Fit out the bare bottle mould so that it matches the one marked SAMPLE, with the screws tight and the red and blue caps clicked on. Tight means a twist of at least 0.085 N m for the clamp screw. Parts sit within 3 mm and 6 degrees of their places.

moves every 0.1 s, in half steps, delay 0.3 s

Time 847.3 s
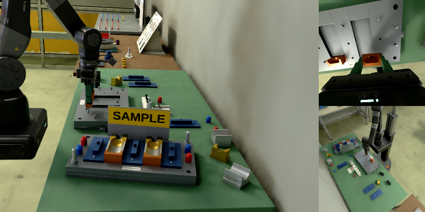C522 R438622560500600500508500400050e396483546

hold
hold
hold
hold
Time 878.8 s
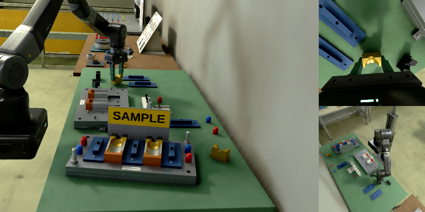C522 R452631662501600500443500418050e408518602

hold
R500480484502496499500
R501466465502490499500
R501458433500482500500
R500460406498474501500
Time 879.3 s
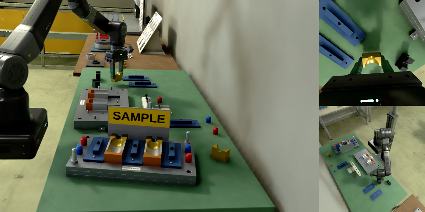C522 R452629662501600500443500418050e407516601

R500464385500466500500
R501470374500464500500
R502476368500462500500
R504478367498462501500
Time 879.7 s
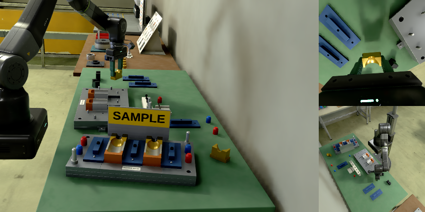C522 R453622649501600500454501411050e406507592

R504484367497462499500
R502490373499462498500
R501496387500466500500
R499502404498472501500
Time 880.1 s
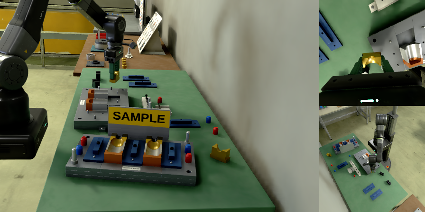C522 R454617622500600501480501402050e405495575

R500506431497480499500
R501504456499488498500
R499502478500494500500
hold
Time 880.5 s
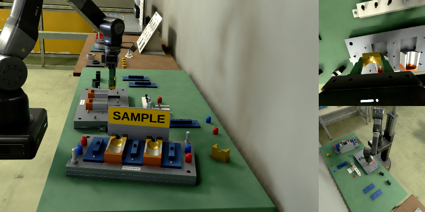C522 R454616597500600501505501400050e404489562

hold
hold
hold
R501510497
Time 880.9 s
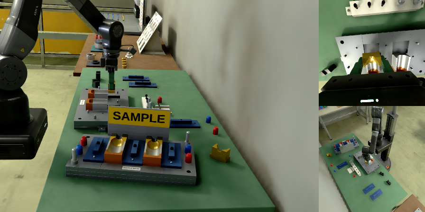C522 R455617591501600501511501401050e404489560

R501522497
R501526497
R500520500
R499516498
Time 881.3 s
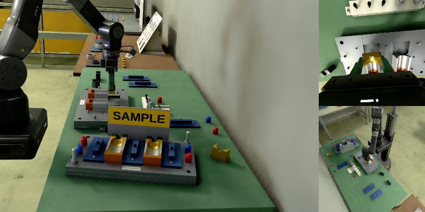C522 R455619591501600501511501401050e404489561

R499512498
R498510497
R496510497
R496510497
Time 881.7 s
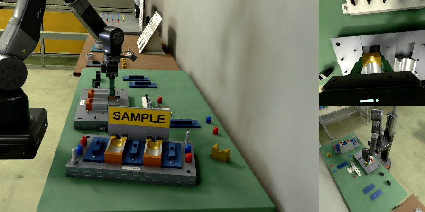C522 R455624592501600501511501401050e407491564

R495508498
R495506498
R495502498
hold
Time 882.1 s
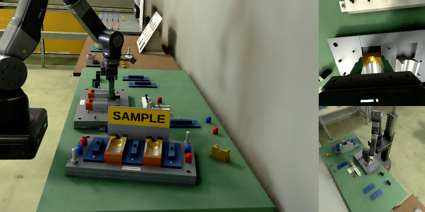C522 R455627591501600501511501401050e409492566

hold
hold
R497500499500500500514
R497500499500500500512
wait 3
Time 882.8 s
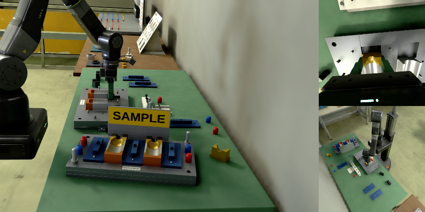C522 R454628591501600501511500401050e409493567

hold
R499486498500500500506
R499466498
R506446490
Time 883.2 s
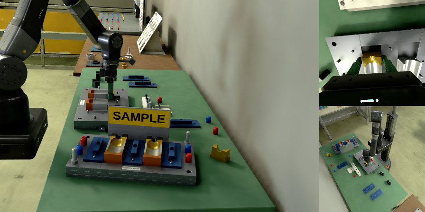C522 R454628592501600501511501401062e409493567

R519436476500496500500
R543446453500490500500
R568468430500484500500
R586488413500480500500
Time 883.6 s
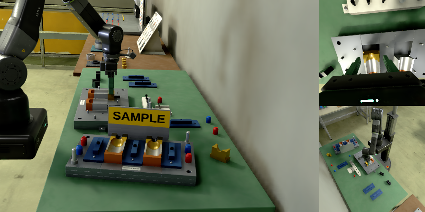C522 R455620590501600501511501401068e406490563

R594496406500480500500
R593502404498480501500
R592504405498480501500
R590506406499478498500
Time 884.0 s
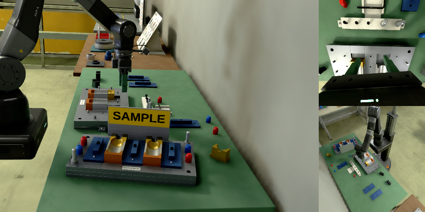C522 R470614575500600501523501403068e409489554

R587508406499478498500
R586510404499480498500
R591508404499480498500
R591508404499480498500
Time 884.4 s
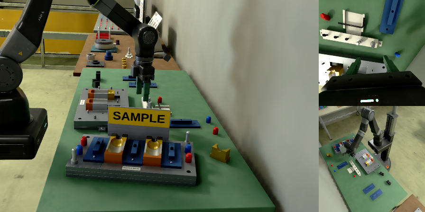C522 R490615555500600501538501408068e422493548

R590512406499480498500
R589514409499480498500
R590514411500480500500
R588512412500480500500
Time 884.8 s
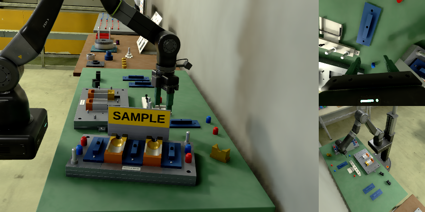C522 R510617535500600501552501414068e436500540

R586512413499480498500
R586514413499480498500
R585518411499480498500
R579520419499482498500
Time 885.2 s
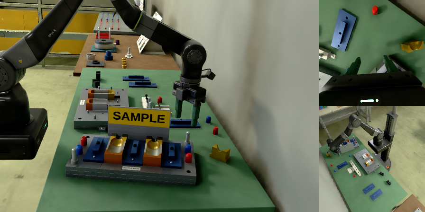C522 R530620516499600502564502423068e451511531

R566518433499484498500
R548514450499488498500
R533508465499492498500
R519504480
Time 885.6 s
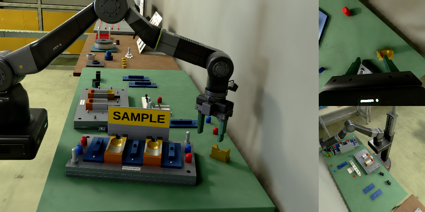C522 R548624498499600501574502433068e464528521

R508500493
R500498500
hold
hold
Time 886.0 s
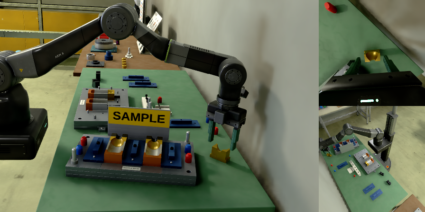C522 R554626491499600501578501437068e470539517

hold
R499498503
R498498505
hold
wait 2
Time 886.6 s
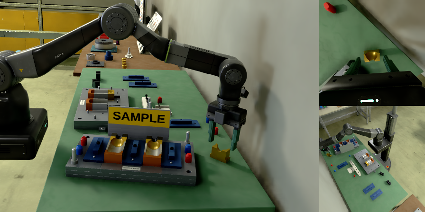C522 R554626491500600501577501437068e470539517

R499514498500498500500
R498532497
R498536497500498500500
R497528499
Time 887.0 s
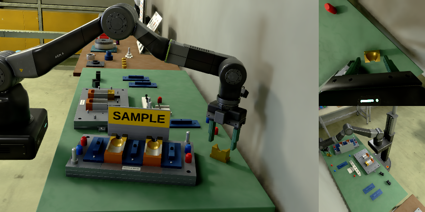C522 R555626492500600501578501437068e470539517

R498514501
hold
hold
R498498501500500500460
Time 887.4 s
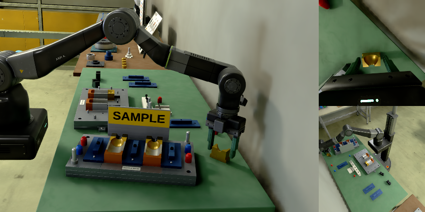C522 R555634491500600501578501438068e471542517

R498498501500500500460
R497498499500500500460
hold
R498498501500500500460
R498498501500500500490
R498492501500500500490
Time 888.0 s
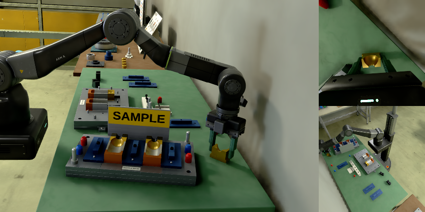C522 R555634491499600501578501438049e471543517

R498484501500500500490
R498474501
R498470501
R498472501
hold
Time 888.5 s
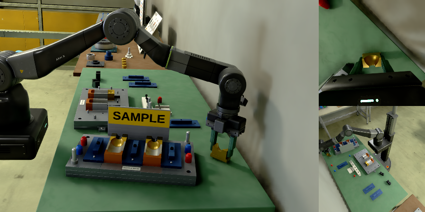C522 R555632491499600501578501438050e471542517

hold
hold
hold
R495474503500498500500
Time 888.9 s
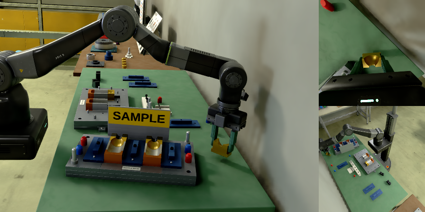C522 R555629491499600501578501438050e470540517

R489450509500492500500
R470428524499480498500
R449420540500466500500
R423426559500448500500
R405444571500436500500
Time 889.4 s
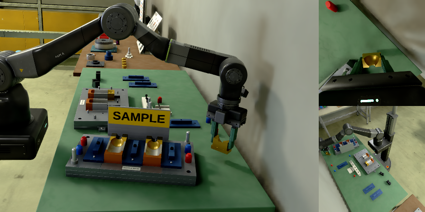C522 R554624491499600501580501440050e469538517

R396462581500430500500
R394474582501426502500
R394484582501426502500
R394490580500426500500
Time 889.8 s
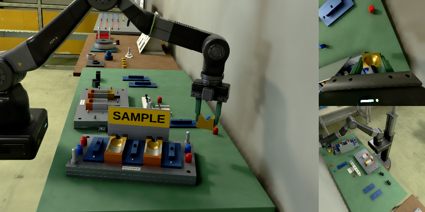C522 R539610503500600501596500472050e455516523

R394496580500426500500
R394502580500426500500
R394508580500426500500
R392510581500426500500
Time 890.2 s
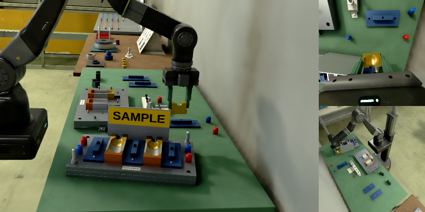C522 R514607522499600500594500533050e434497533

R390512582501426502500
R392512581501426502500
R395516579500428500500
R399518577500430500500
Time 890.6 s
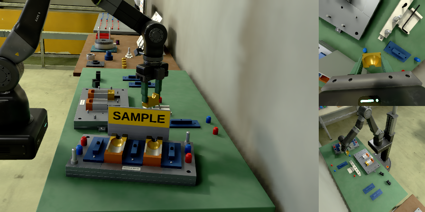C522 R492609540500600499563501578050e419490540

R409518567501438502500
R426514555501448502500
R446512539500462500500
R465508528500476500500
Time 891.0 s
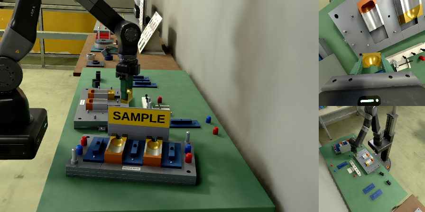C522 R472613555500600499520501598050e409486544

R483502514503488501500
hold
hold
hold
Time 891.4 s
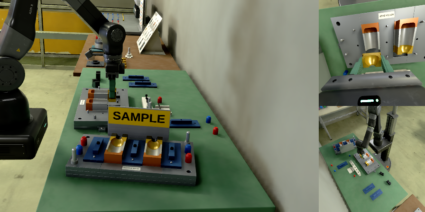C522 R459616565500600499489501599050e404485548

R500498500
hold
R499498498
R499498498
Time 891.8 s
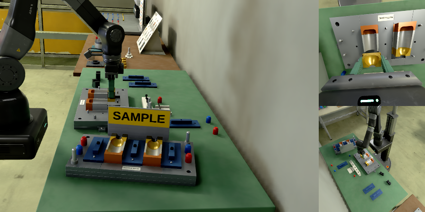C522 R459616565500600500489500599050e404485547

hold
R499498498
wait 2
R499512498499500498500
R499526498
R499530498499500498500
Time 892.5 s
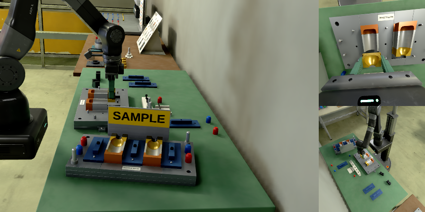C522 R459617565500600500489500599050e404485548

R499524498
R500518500
R500514500
R500512500
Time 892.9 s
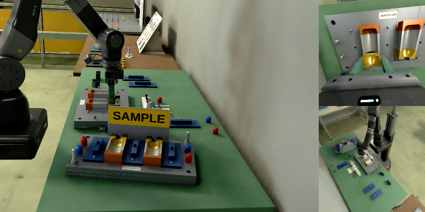C522 R459622565500600499489501599050e408487550

R497510499
R495510498
R495510498
R496506500
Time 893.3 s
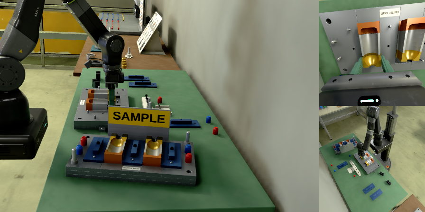C522 R459626565501600499489501599050e411489552

R495504498
hold
hold
R497502499
